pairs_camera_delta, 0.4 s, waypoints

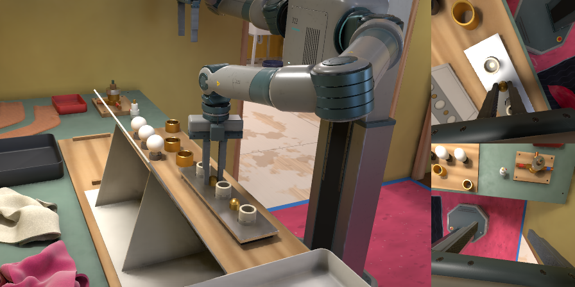R -105 -404 1628, -4 92 39, -39 -37 84, 128. L -6 90 1111, -4 92 39, 99 -2 14, 23. Base. Camera 567, 4 -92 -39

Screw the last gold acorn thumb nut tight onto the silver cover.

R: position x=+0 y=+0 z=+0 | L: position x=+0 y=-1 z=+0 rotation rx=-1.8 ry=+38.0 rz=+15.9 grip=-8 | base forward=+0 left=+0 turn_left=+0.0
